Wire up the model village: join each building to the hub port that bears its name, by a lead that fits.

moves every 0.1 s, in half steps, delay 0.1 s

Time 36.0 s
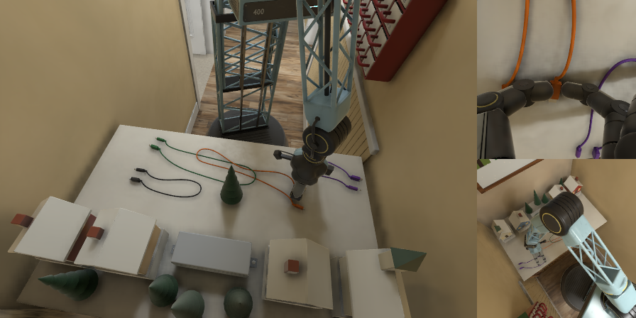C557 R554667331501600503537497593010t500484656i530622659m500516660r470624658e520493364

R499508499500502500500t500490508
R500506500494504503500t500489508
R501504499490508504500t500489508
R501504499491508506500t500489508
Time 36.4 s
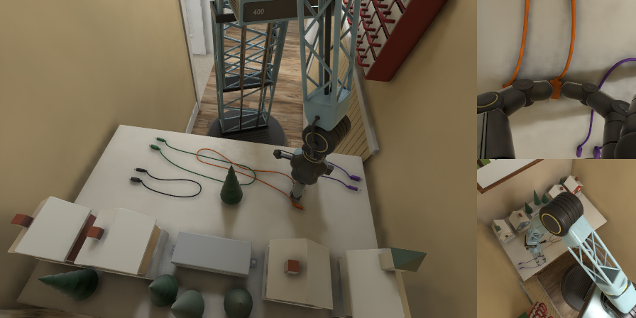C557 R553667330501600501539499592011t500483656i530622659m500516660r470624658e523491365

R499504496497506503500
R499508496t500496503
Rt500505496
R500502500503498497500t500507495
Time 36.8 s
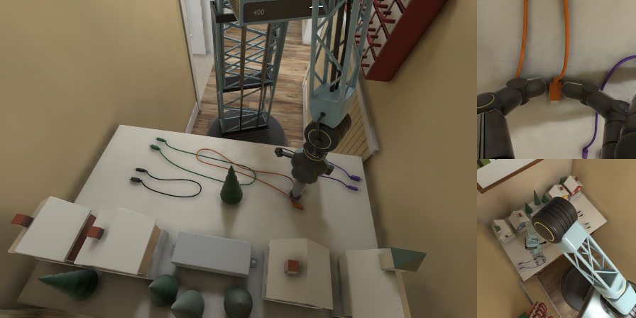C557 R553667330499600497543503590020t500474663i530622659m500516660r470624658e529490366

R500504500506498497500i500504496
R497504500504498499500
Rt500502499i500502498
Rt500502499
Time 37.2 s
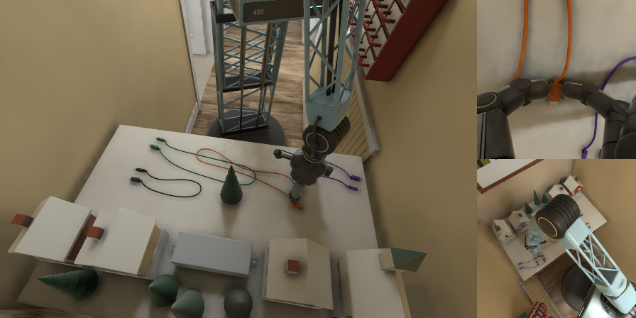C557 R553668330500600500542500591014t500480659i530622659m500517660r470624658e525492365

Ri500504496
Rt500502499
hold
hold
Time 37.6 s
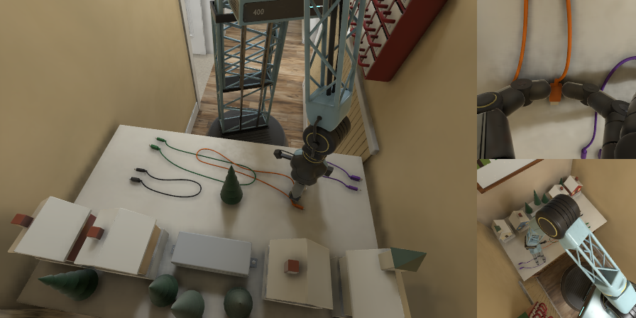C557 R553668330500600500541500591013t500480658i530622660m500517660r470624658e525492365

hold
R500500500500496500500t500502499i500503497m500497499r500501499
R500502500500492500500t500506497i500499500m500490495r500498502
Rt500510495i500496503m500483491r500494505
